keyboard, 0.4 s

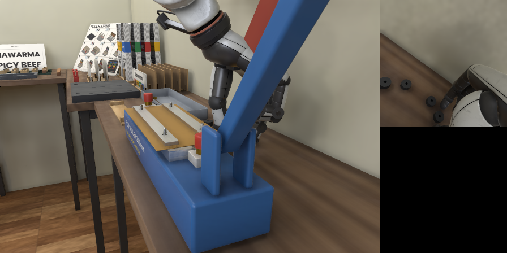R 97 181 508, 0 100 0, 93 0 38, 20, tips 21 37 177, 22 95 178, 9 62 105, -14 57 94, -30 56 84. Base. Camera 205, 0 31 95, 100 0 0

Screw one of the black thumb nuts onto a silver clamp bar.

> f2 thumb 0 0 -1
